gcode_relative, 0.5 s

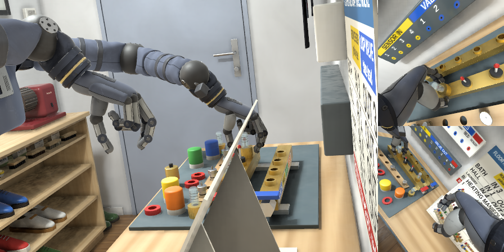R 458 -220 214, 0 1 -100, 98 20 0, 40, tips 15 19 124, 24 74 125, 7 74 125, -10 40 66, -22 39 59. L 650 157 79, 0 -1 -100, -100 -5 0, 38, tips 15 -21 124, 24 -73 125, 7 -74 125, -10 -40 63, -22 -40 57. Base. Camera 688 -990 399, -15 97 -21, 98 12 -14

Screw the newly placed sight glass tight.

T2 G91 G1 X0.9 Y-0.1 Z0.0 A-0.1 B-0.4 C53.9 S30.4
T2 M100 (thumb) -0.2 -4.5 -0.1
T2 M100 (index) 0.0 5.1 0.0
T2 M100 (middle) 0.0 6.1 0.0
T2 M100 (ring) 0.0 0.1 2.4
T2 M100 (little) 0.4 1.2 2.2
